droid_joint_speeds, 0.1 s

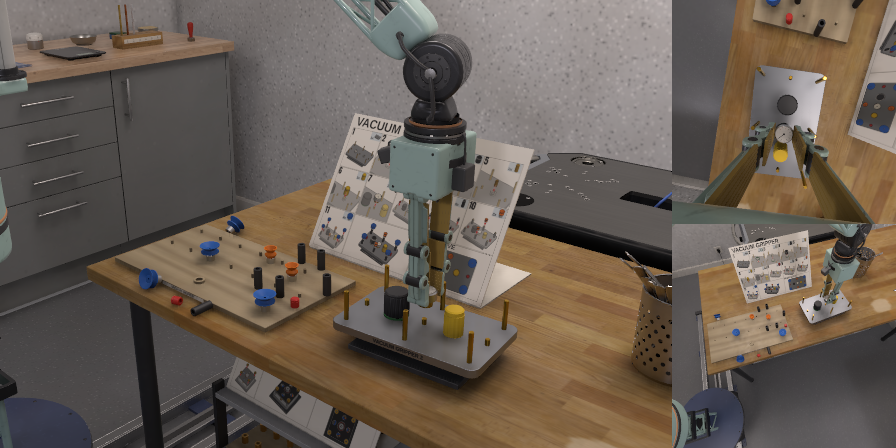R joints -22 66 68 0 46 -163, 936 375 120, 0 0 -100, -8 100 0, 35. Torso joints 252. Base. Camera 1532 -524 650, -61 70 -37, 75 66 0

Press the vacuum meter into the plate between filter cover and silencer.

[0.00, 0.07, -0.04, 0.00, -0.03, 0.00, 0.86, 0.000, 0.000, 0.000, 0.00]
